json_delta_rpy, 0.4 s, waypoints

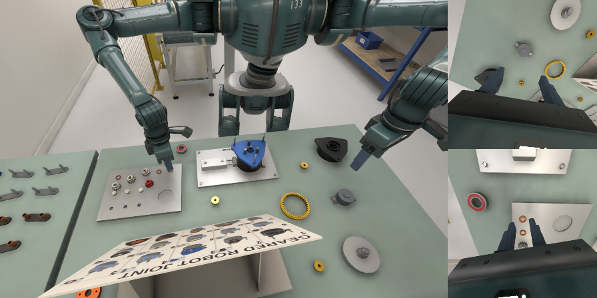R 421 -327 54, 0 0 -100, 92 40 1, 28. L 490 234 186, -1 1 -100, 50 -86 -1, 73. Base. Camera 825 -119 605, -65 -3 -76, -4 100 -1

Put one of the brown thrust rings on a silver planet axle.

{"right": {"position": {"x": 1.6, "y": -0.9, "z": -30.7}}, "left": {"position": {"x": -0.2, "y": 0.1, "z": 0.2}}, "base": {"forward": -0.1, "left": -0.1, "turn_left": 0.0}}
